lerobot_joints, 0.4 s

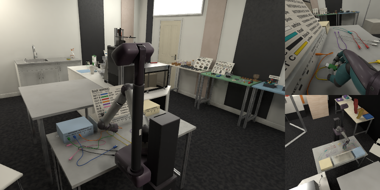R joints 13 57 31 104 78 -72 21, 586 -63 53, 63 -17 -76, -23 -97 3, 5, tips 19 31 107, 18 57 110, 6 45 63, -10 43 56, -22 42 51. Torso joints 705. Base. Camera -661 619 901, 73 -59 -34, -62 -79 4
{"j1.pos": 12.8, "j2.pos": 57.2, "j3.pos": 30.6, "j4.pos": 104.1, "j5.pos": 78.1, "j6.pos": -71.9, "j7.pos": 21.2, "grip.pos": 5, "thumb_x.pos": 18.7, "thumb_y.pos": 31.4, "thumb_z.pos": 107.5, "index_x.pos": 18.1, "index_y.pos": 57.4, "index_z.pos": 109.6, "middle_x.pos": 6.4, "middle_y.pos": 45.1, "middle_z.pos": 62.6, "ring_x.pos": -9.9, "ring_y.pos": 43.0, "ring_z.pos": 56.0, "little_x.pos": -21.9, "little_y.pos": 42.1, "little_z.pos": 50.8, "t1.pos": 704.6, "forward.pos": 0.0, "left.pos": 0.0, "turn_left.pos": 0.0}

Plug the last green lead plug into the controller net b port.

{"j1.pos": 14.3, "j2.pos": 58.5, "j3.pos": 31.2, "j4.pos": 96.4, "j5.pos": 80.1, "j6.pos": -63.2, "j7.pos": -1.7, "grip.pos": 0, "thumb_x.pos": 18.9, "thumb_y.pos": 43.5, "thumb_z.pos": 99.9, "index_x.pos": 21.6, "index_y.pos": 40.4, "index_z.pos": 98.1, "middle_x.pos": 6.5, "middle_y.pos": 44.3, "middle_z.pos": 63.2, "ring_x.pos": -10.0, "ring_y.pos": 42.8, "ring_z.pos": 55.9, "little_x.pos": -21.4, "little_y.pos": 41.7, "little_z.pos": 51.1, "t1.pos": 704.6, "forward.pos": 0.0, "left.pos": 0.1, "turn_left.pos": 0.0}
